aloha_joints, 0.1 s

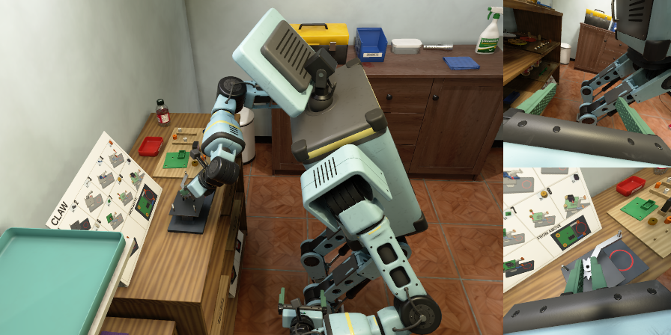R joints 127 -8 -105 89 -120 102 123, 532 48 978, 67 -35 -66, -46 -89 0, 14. L joints -16 32 20 108 -70 96 -108, 166 287 753, -8 -96 -27, -100 8 1, 110. Torso joints 408. Base. Camera 260 990 1839, 5 -77 -63, -100 -2 -4
[-0.274, 0.561, 0.343, 1.894, -1.218, 1.674, -1.879, 1.00, 2.219, -0.134, -1.828, 1.560, -2.094, 1.772, 2.148, 0.13, 0.408, 0.000, 0.000, 0.000]

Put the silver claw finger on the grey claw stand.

[-0.274, 0.562, 0.343, 1.893, -1.218, 1.674, -1.880, 1.00, 2.211, -0.118, -1.841, 1.542, -2.110, 1.745, 2.126, 0.06, 0.408, 0.000, 0.000, 0.000]
